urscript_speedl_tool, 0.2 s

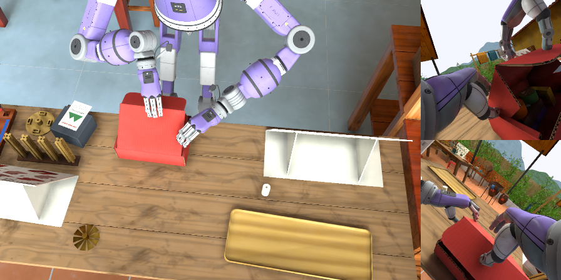R -197 1176 786, 4 98 -17, 13 -18 -98, 63, tips 15 7 125, 21 86 125, 4 85 125, -13 86 121. L -109 1255 705, -59 74 -32, 47 64 61, 38, tips 16 -22 124, 21 -74 126, 4 -76 125, -13 -77 122. Base. Camera 2142, -1 88 48, 100 2 0

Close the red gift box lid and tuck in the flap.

speedl(in_tool([-0.013, -0.007, 0.118, -0.24, 0.02, -0.03]), a=5) # right
rq_move(88) # right
set_thumb([0.000, 0.000, 0.000]) # right
set_index([0.000, 0.000, 0.000]) # right
set_middle([0.000, 0.000, 0.000]) # right
set_ring([0.000, 0.000, 0.000]) # right
speedl(in_tool([-0.001, 0.000, -0.003, 0.00, 0.00, 0.00]), a=5) # left
rq_move(136) # left
set_thumb([-0.004, 0.009, -0.005]) # left
set_index([0.000, 0.000, 0.000]) # left
set_middle([0.000, 0.000, 0.000]) # left
set_ring([0.000, 0.000, 0.000]) # left
set_base([0.000, 0.000, 0.00])
